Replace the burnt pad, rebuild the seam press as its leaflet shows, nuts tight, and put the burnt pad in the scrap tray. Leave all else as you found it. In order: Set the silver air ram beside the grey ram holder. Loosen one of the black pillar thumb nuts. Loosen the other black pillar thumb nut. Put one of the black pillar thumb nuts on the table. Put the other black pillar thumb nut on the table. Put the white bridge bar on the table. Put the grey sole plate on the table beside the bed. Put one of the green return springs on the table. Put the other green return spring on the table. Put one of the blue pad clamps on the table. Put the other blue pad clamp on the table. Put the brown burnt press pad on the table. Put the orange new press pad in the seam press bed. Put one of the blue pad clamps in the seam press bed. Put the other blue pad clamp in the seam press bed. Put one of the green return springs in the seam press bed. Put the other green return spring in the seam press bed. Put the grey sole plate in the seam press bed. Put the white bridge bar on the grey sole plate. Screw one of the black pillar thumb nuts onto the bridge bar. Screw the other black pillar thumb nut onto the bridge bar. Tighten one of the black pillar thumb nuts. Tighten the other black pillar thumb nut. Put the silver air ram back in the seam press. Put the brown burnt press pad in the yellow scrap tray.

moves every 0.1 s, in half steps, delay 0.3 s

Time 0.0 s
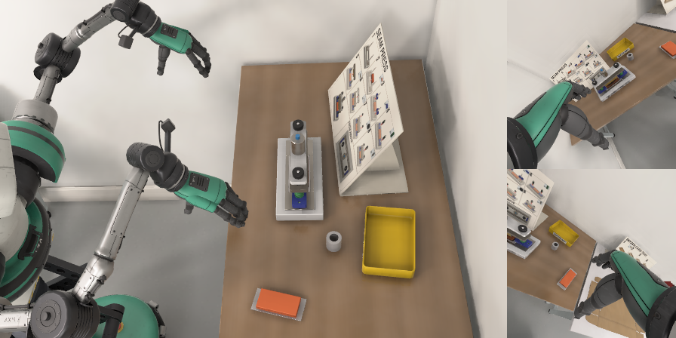C551 R459765434500600500599500489096t515488623i521606624m504606625r487607622l472604602e393755371 L434762539500600500401500511096t515512623i521394624m504394625r487393622l472396602e346764566

hold
B502503500
B506511502
B513521503
B519531504
B524540506
B528547507
B532552508
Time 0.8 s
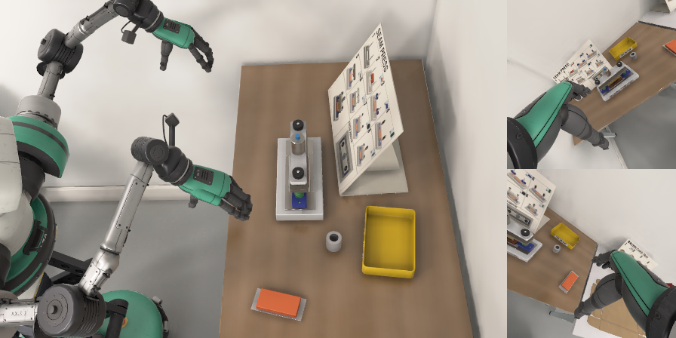C551 R462764440500600501599500490096t515488623i521606624m504606625r487607622l472604602e397755376 L436761545500600501401500510096t515512623i521394624m504394625r487393622l472396602e349764570

B533555508
B534557508
B533556508
B531552508
B527546507
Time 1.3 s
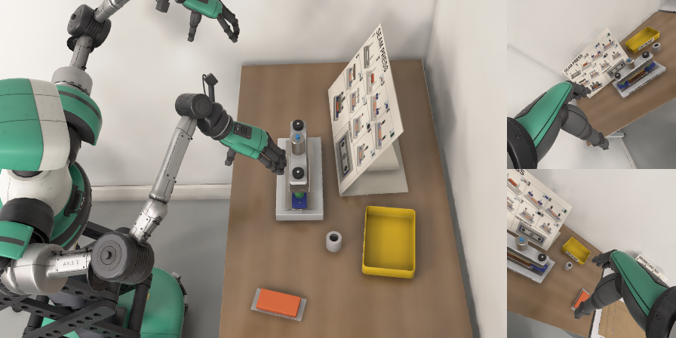C551 R481765469500600500600500493096t515488623i521606624m504606625r487607622l472604602e416755402 L453761574500600500400500507096t515512623i521394624m504394625r487393622l472396602e363764594

B523538505
B518529504
B512520503
B506510501
hold
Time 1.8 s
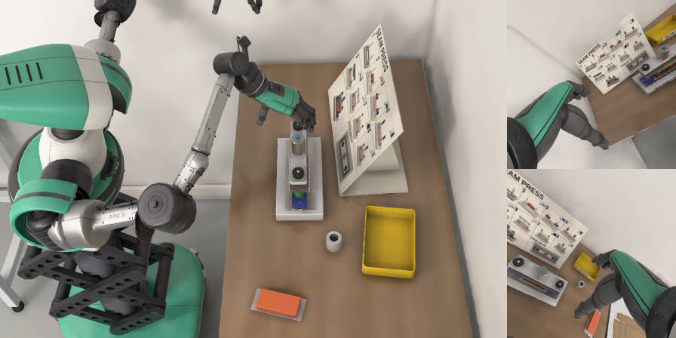C551 R498765497500600500600500495096t515488623i521606624m504606625r487607622l472604602e435755429 L467762601500600500400500505096t515512623i521394624m504394625r487393622l472396602e377764620

hold
hold
hold
hold
L499500502
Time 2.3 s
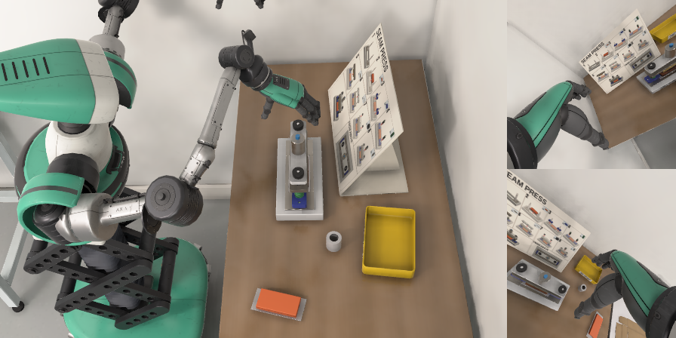C551 R500765500500600500600500495096t515488623i521606624m504606625r487607622l472604602e439755434 L469761604500600500400500505096t515512623i521394624m504394625r487393622l472396602e380764625

R499498497 Li501500500r500507501l500501500
Li502500500m501500500r500533498l502518507
Lm502500500r502561474l505549500
Li502500500r502554453l507562474
Lr504530452l505543455
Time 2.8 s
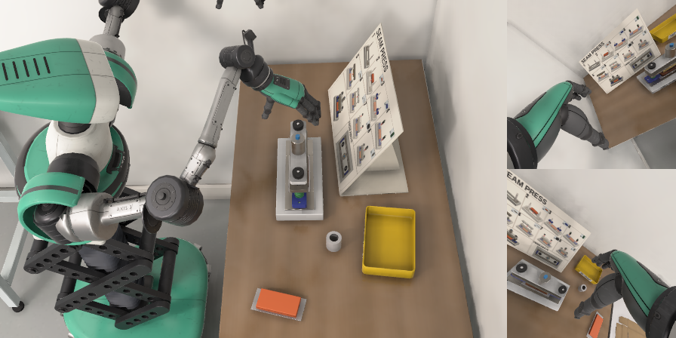C551 R500765501500600500600500495096t515488623i521606624m504606625r487607622l472604602e439755434 L469761604500600500400500505096t515512623i522395624m504394625r487398622l472397603e380764625

Lr502507473l503514462
Lr500501492l501500481
Lr500500495l501500493
Lr500499496
Ri501500500r500494501l500499500 Ll500500498
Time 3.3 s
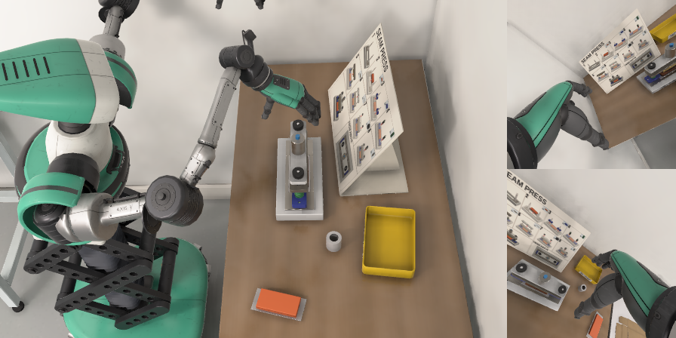C551 R500765500500600500600500495096t515488623i521606624m504606625r487607622l472604602e439755434 L469761604500600500400500505096t515512623i524395624m506394625r490461570l478461565e380764625

Ri502500500m501500500r500467498l502482507
Rm502500500r502439474l505451500
Ri502500500r502445453l507438474
Rr504470452l505457454
Rr502495472l503486462
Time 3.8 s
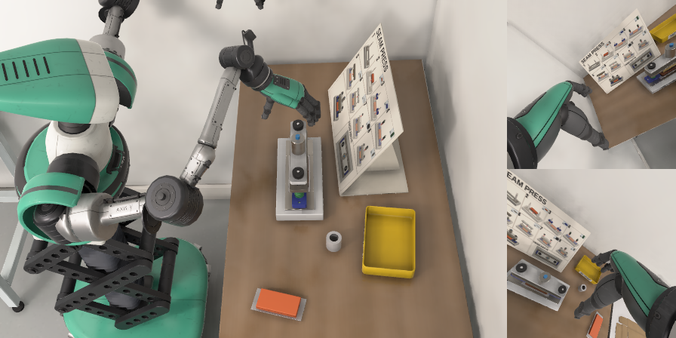C551 R500765500500600500600500495096t515488623i522605624m505606625r487584622l473593607e439755434 L469761604500600500400500505096t515512623i524395624m506394625r490460566l479461560e380764625

Rr500500489l501500481
Rr500500495l501501493
E493505
E472520
E446539
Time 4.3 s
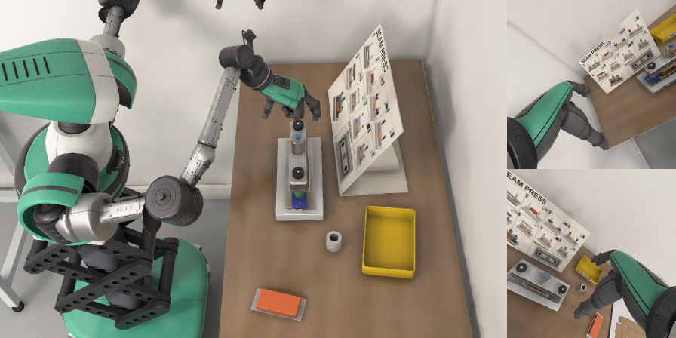C551 R500765500500600500600500495096t515488623i524605624m506606625r490541568l479539562e439755434 L469761604500600500400500505096t515512623i524395624m506394625r490460566l479461560e380764625

E431550
E438545
hold
hold
hold
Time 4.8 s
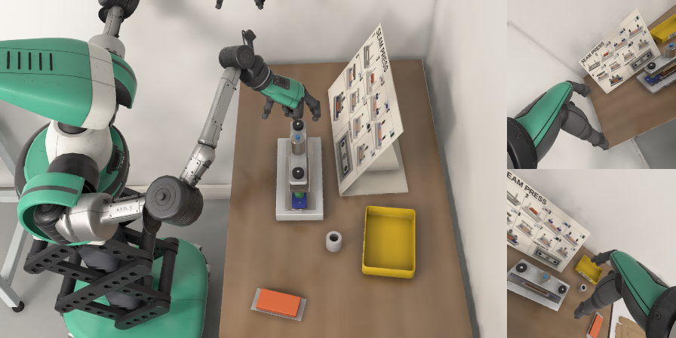C551 R500765500500600500600500495096t515488623i524605624m506606625r490540566l479539560e439755434 L469761604500600500400500505096t515512623i524395624m506394625r490460566l479461560e380764625

hold
hold
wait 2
R499514508500498500500t500505501i500492501m500495500e498496496 L509518489500504500500t500495501i500508501m500505500
R502530516500496500500t500510501i500486501m500489500e498498496 L518538478500506500500t500490501i500514501m500511500
R504548526500494500500t500511501i500486500m500488500 L529560467500510500500t500489501i500514500m500512500
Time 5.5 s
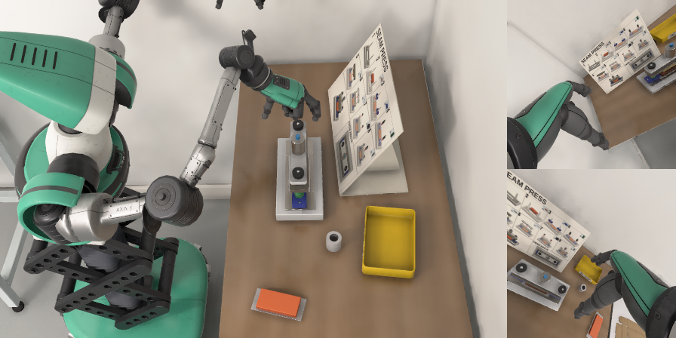C551 R500765500500600500600500495096t515488623i524605624m506606625r490540566l479539560e439755434 L469761604500600500400500505096t515512623i524395624m506394625r490460566l479461560e380764625

R505562535500492500500t500513500i500489500m500488500 L536576459500514500500t500487500i500511500m500512500
R506574541500490500500t500512500i500495500m500488500 L540586456500514500500t500488500i500512500m500512500
R506578543500488500500t500505500i500496500m500495500 L540588456500514500500t500488500i500506500m500512500
R506580543500488500500t500504500m500496500 L539588453500516498500t500494500i500505500m500505500
R508580543500490498500t500510500i500495500m500497500r500500499l500500499 L539588451498516498500t500495500i500502500m500505500
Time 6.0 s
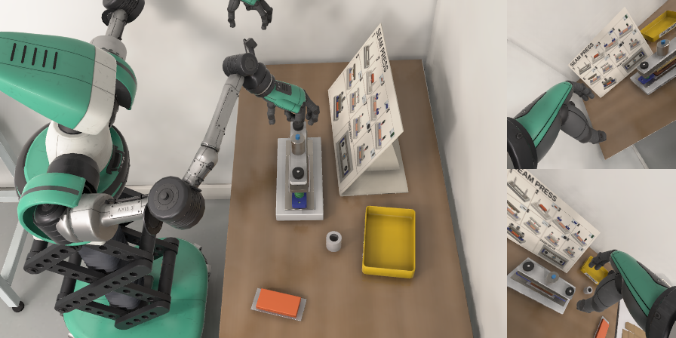C551 R501776507500600500600500501072t515503624i524588625m506591625r490540566l479539560e439757434 L475776596499600500401499513072t515497624i524412625m506409625r490460566l479461560e382768625

R508578541502490498500t500502500i500499500m501498500r500501500l500499500 L541588452498516498500t500497500m500502500
R507574537502490500500 L543588452500514498500t501481498i499510499m500510498r500500498l500500498
R504566522 L543590450500514498500t500497500i500502500m500502500r500500499l500500499
R501558510500498500500 L541590448498516498500t500503500i500498500r499500500l500500501
R500548502r500499500 L539586451498516498500r500500501l500500501
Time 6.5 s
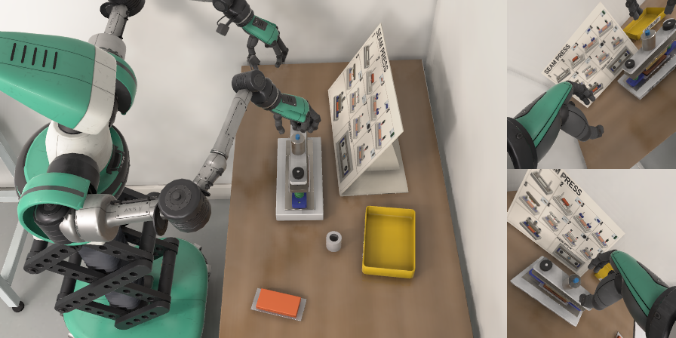C551 R503798518500600500599500511057t515512624i524583625m506585625r490540566l479539560e442766439 L486800584499600500404499527052t515487624i524420625m506419625r490460566l479461560e385762624

R500544498l500501500 L538580455498514498500i500498500
R500534498 L531562467498510498500
R500524500 L520540480498506498500
R498510502 L511518491
hold
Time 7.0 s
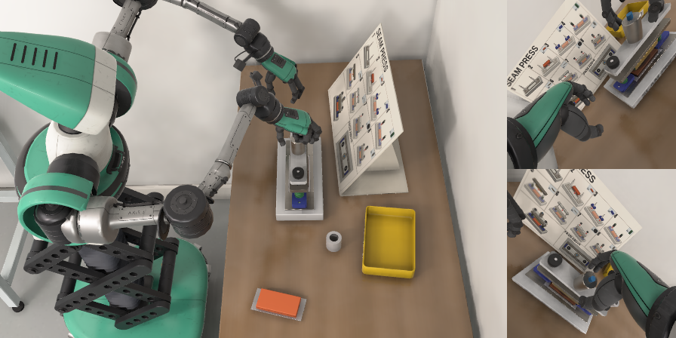C551 R504812520500600500599500512061t515509624i524584625m507585625r490540566l479539560e443773440 L496823571499600500408499540051t515486624i524420625m506421625r490460566l478461560e400751617

hold
hold
R500498498t500503500i500497500m500497500
R498496498t500508500i500491500m500492500
R498496498t500512500i500488500m500488500
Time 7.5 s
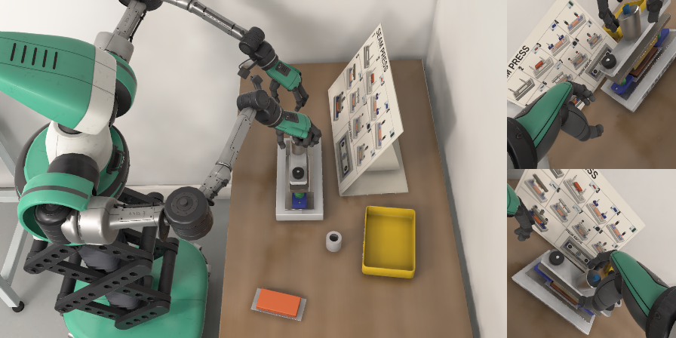C551 R503814520500600500599500513061t515509624i524584625m507585625r490540566l478539560e443775439 L498826570500600500409500541051t515486624i524420625m506421625r490460566l478461560e404751615

Rt500511500i500488500m500488500
Rt500510500i500488500m500488500
Rt500510500i500501500m500495500
Rt500500499i499498499m500499499
Rt501509497i498493498m499495497r500501498l501500498
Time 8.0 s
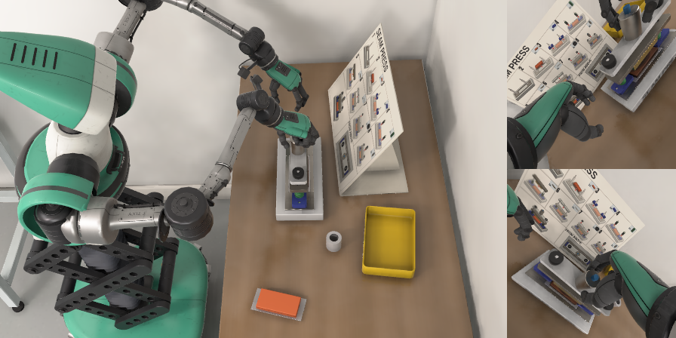C551 R503814520500600500599500512036t515521624i524573626m507572626r490540566l478539560e443774439 L498826570500600500409500541051t515486624i524420625m506421625r490460566l478461560e404751615

Rt501516495i498487497m499489496r500500497
R498498500m499491497r500500497l501500497
R498492500t501517496i499488498m500490497r500500497
R498482500t502520495i499487497m500490497r500500497l500500498 L498496496500502500500
R498460500t502523493i499486496m500489496r500500497l500500498 L500482482
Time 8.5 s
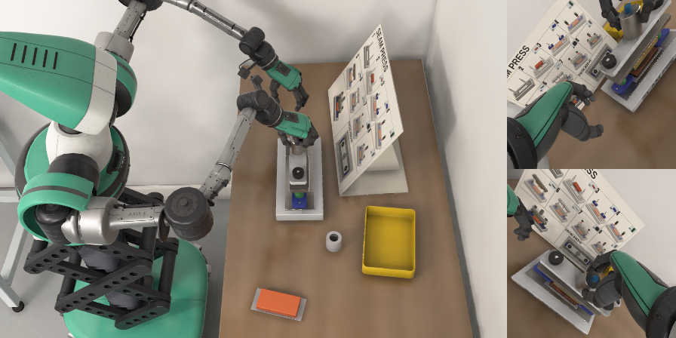C551 R503814520500600500599500513031t515524624i523571625m506569625r490540564l479539558e443774439 L498826570500600500409500541051t515486624i524420625m506421625r490460566l478461560e404751615

R496444496t502526492i498485496m500488496r500500497l500500498 L504466462500502500500
R502446484r500500497l500501498 L508446438500504500500
R511458467r500501497l500501498 L511436425
R524472442l500501498 L516448415500504500500
R530482420e495506447 L516470413500504500500
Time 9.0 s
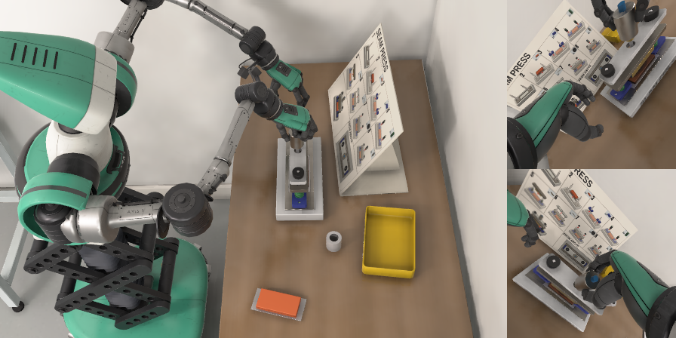C551 R503805520500600500599500513030t515524624i524570625m506568625r490540560l479540555e442771439 L499822564500600500410500543051t515486624i524420625m506421625r490460566l478461560e405749613

R533492411r499501499l500501498 L513496427500504500500
R532504413 L509512447
R530524420 L503528472
R529542424r500501499 L499530492
R530556420 L498522502
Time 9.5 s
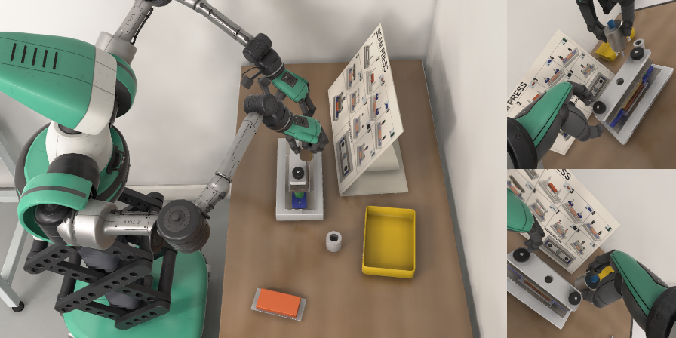C551 R510801501500600500599500512030t515524624i524570625m507568625r490541557l478541552e441770429 L502814544499600500411499546051t515486624i524420625m506421625r490460566l478461560e414740602

R528558416 L500506502500502500500
R528560416
R530560420 Lm500499500
R527560426
R522560436
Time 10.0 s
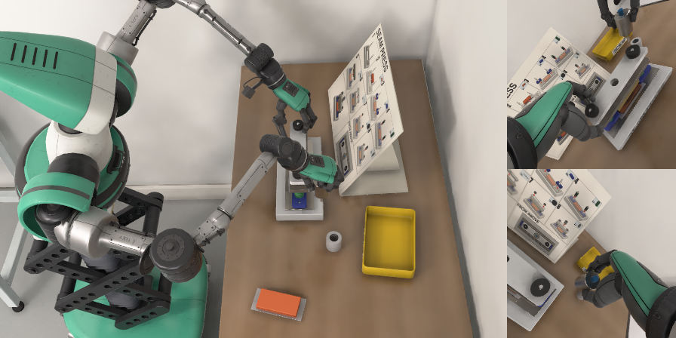C551 R518813480500600500599500513030t515524624i524570625m507568625r490542556l478542551e437777415 L502819542499600500412499547051t515486624i524420625m506421625r490460566l478461560e417740600

R516556459
R508550483
R500536496
R498520500
R498506502
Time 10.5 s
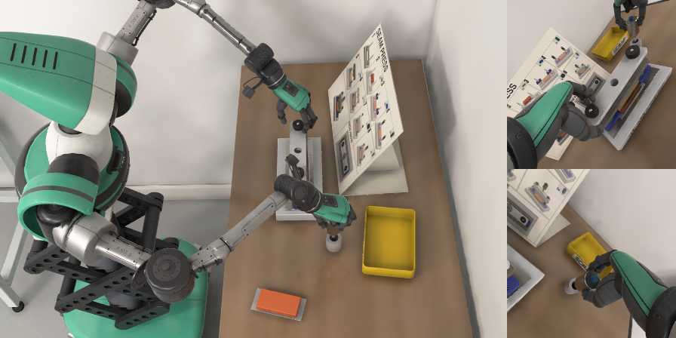C551 R524830464500600500599500513030t515524624i524570625m507568625r490542556l478542551e433784407 L502818541499600500412499547051t515487624i524420625m506420625r490460566l478461560e417740600

hold
hold
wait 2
R500496502
hold
hold
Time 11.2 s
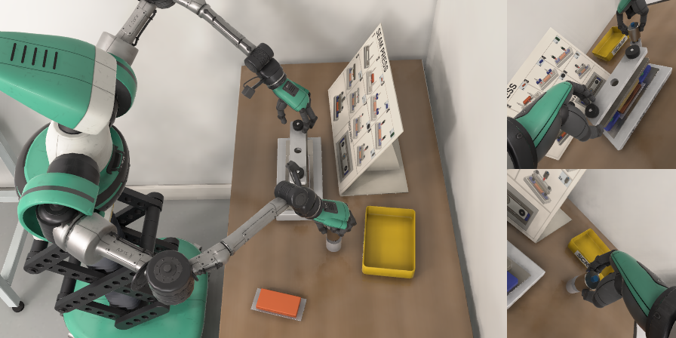C551 R524834464500600500599500513030t515524624i524570625m507568625r490542556l478542551e433786407 L502818542499600500412499547051t515487624i524420625m506420625r490460566l478461560e417740600

hold
R500500500
R502502502
R502506502
R500506500
R498508500
R498506500
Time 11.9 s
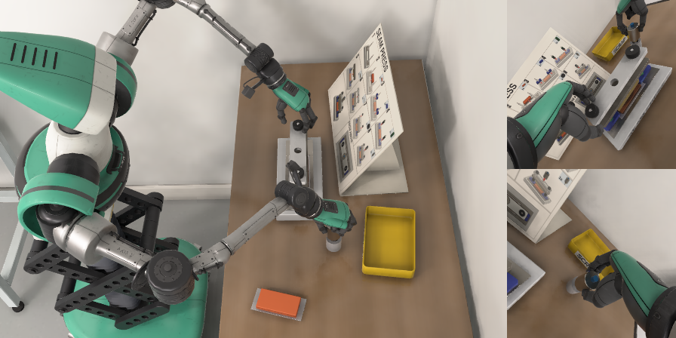C551 R524834464500600500599500512030t515524624i524570625m507568625r490542556l478542551e433786407 L502818542499600500412499547051t515487624i524420625m506420625r490460566l478461560e417740600

hold
R500500500
hold
hold
hold
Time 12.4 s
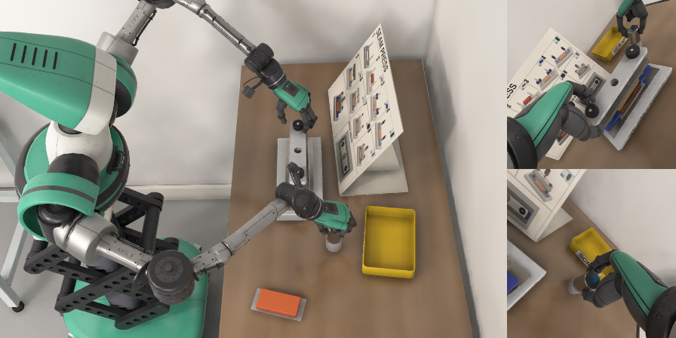C551 R524836465500600500599500513030t515524624i524570625m507568625r490542556l478542551e433787408 L502818542499600500412499547051t515487624i524420625m506420625r490460566l478461560e417740600

hold
R498498498
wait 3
R500504500
R500510500
R498508500
hold
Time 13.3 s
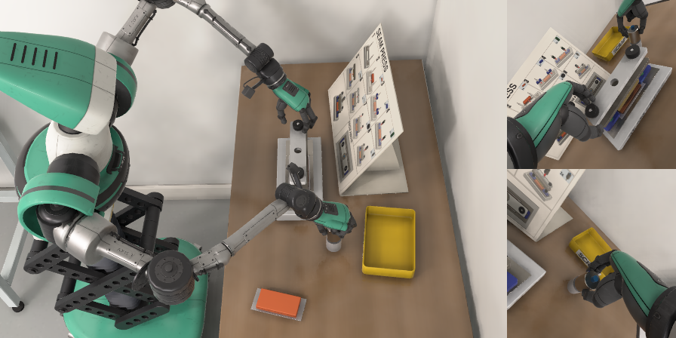C551 R524836464500600500599500512030t515524624i524570625m507568625r490542556l478542551e433787407 L502818542499600500412499547051t515487624i524420625m506420625r490460566l478461560e417740600

hold
R500500500
Rt502520495i499489498m499491497r500501500
Rt501507499i500496499m500497499 L500500500
Rt500499500i500501500m500501500r500499500
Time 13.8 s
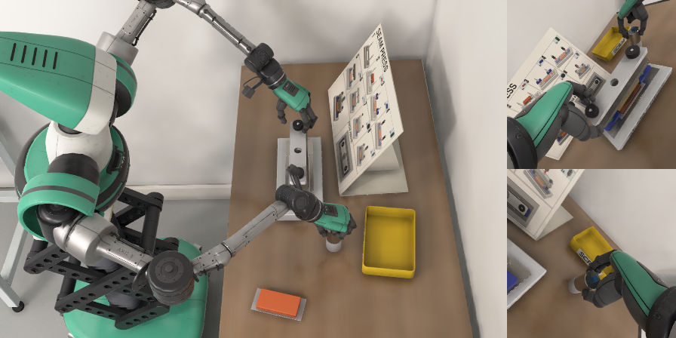C551 R524838464500600500599500512030t515524624i524570625m507568625r490542556l478542551e433788407 L502818542499600500412499547051t515487624i524420625m506420625r490460566l478461560e417740600

R500498500t500499500r500499500
R498496500t500498500i499502500m500502500
R498494500t500498500i500502500m500502500
R500488500t500495500i500506500m500507500r500500501l500499501
R500472500t500493500i500508500m500509500r500498503
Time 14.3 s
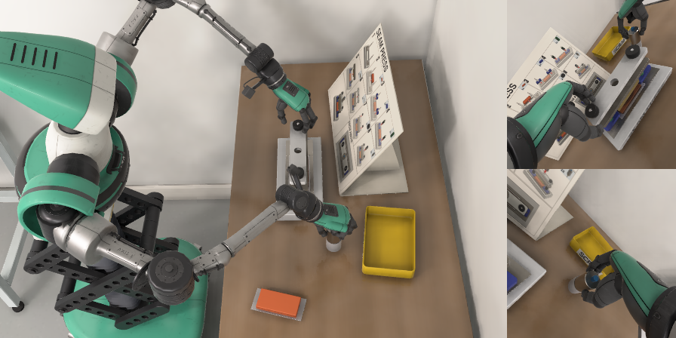C551 R524838464500600500599500513034t515522624i524572626m506570625r490542556l478542551e433788408 L503819542499600500412499547051t515487624i524420625m506420625r490460566l478461560e417740600

R498458504500498500500i499506500r500499506l501498505
R484454523500494500500l501499504
R470458545500490500500r500500503l501498504
R456460566500486500500r500500502l500500504
R448456577500484500500r500500502
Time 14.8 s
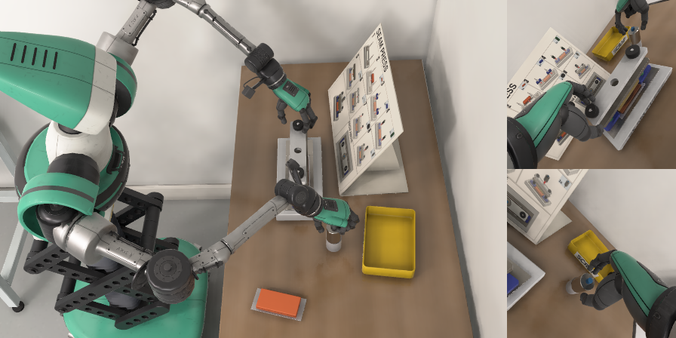C551 R524831465500600500599500513050t515515624i524580626m506579625r490540561l478540554e433786407 L503819542499600500412499547051t515487624i524420625m506420625r490460566l478461560e417740600

R444456577500482500500r500500502l500500502
R443456575500482502500r500500502l500500501
R445456575500482502500r500500502
R451460572500484500500
R463478555500488500500
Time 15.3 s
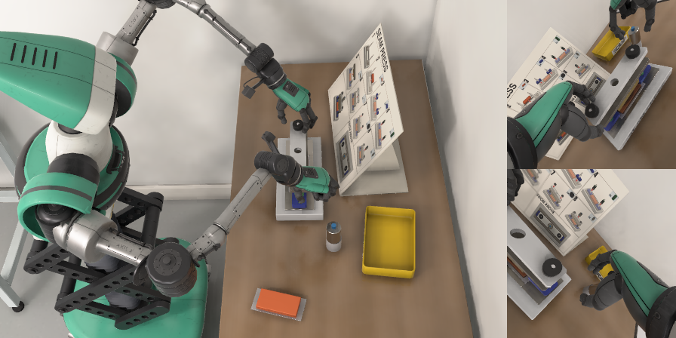C551 R511820483500600500596500527051t515514624i523580626m506580625r490540564l478539559e434781409 L503819542499600500412499547051t515487624i524420625m506420625r490460566l478461560e417740600

R475500536500492500500
R486520519
R493528505500498502500
R498520500
hold
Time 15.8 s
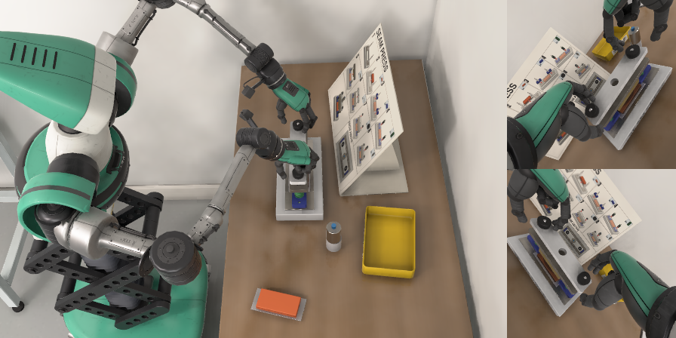C551 R501815498501600500593500538051t515514624i523580626m506580625r490540566l478539559e437778414 L502819542499600500412499547051t515487624i524420625m506420625r490460566l478461560e417740600

hold
hold
R488500499 L491500513
R478502502 L483500529
R470502519i500498500 L490500539
R465502535i500495499 L498502546
